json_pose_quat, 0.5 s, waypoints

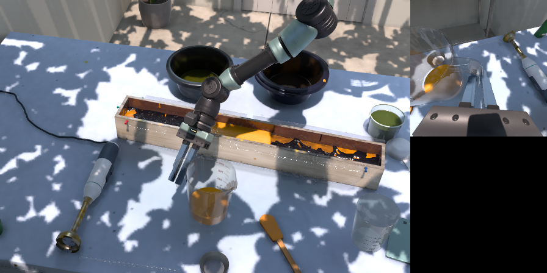R 626 -277 122, 69 -28 -67, -40 -92 -2, 10. Camera 1489 -66 1143, -70 -11 -70, -17 98 1
{"arm": {"position": [0.626, -0.277, 0.122], "rotation": [0.072, 0.894, -0.190, 0.400], "gripper": 0.010}}

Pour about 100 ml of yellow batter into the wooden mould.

{"arm": {"position": [0.625, -0.276, 0.084], "rotation": [0.067, 0.893, -0.192, 0.401], "gripper": 0.000}}
